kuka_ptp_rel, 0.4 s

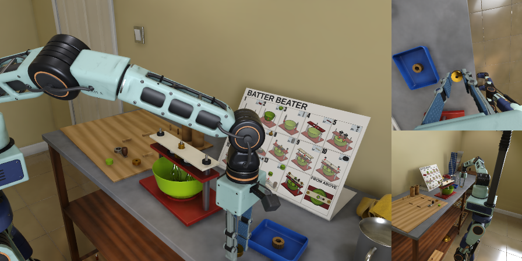R joints 73 70 33 50 -34 67 -141, 373 -578 55, 1 1 -100, -100 -9 -1, 30. Torso joints 436. Base. Camera -59 -905 559, 63 67 -39, 73 -68 0

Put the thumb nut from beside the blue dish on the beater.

PTP_REL {A1 0.95, A2 -8.02, A3 4.56, A4 7.62, A5 -1.22, A6 3.09, A7 -4.88}
GRIP(0.1)
